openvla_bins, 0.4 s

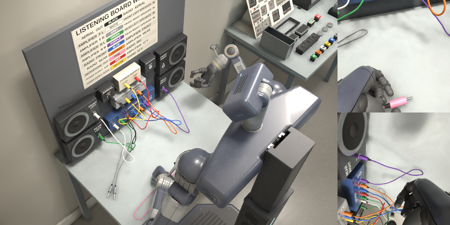R 98 -151 1792, -91 29 -30, -1 70 72, 13, tips 17 27 106, 17 67 108, 6 44 74, -10 40 66, -21 39 60. L 5 297 1764, 44 33 83, 68 48 -55, 12, tips 18 -28 106, 17 -66 107, 7 -44 74, -10 -40 66, -21 -39 59. Base. Camera 1571, 2 -62 -79

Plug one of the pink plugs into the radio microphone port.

128 128 128 128 128 128 35 128 128 128 128 128 128 128 128 128 128 128 128 128 128 128 128 128 129 128 128 128 10 128 124 128 129 133 128 128 128 128 128 128 128 128 128 128 128 128 128
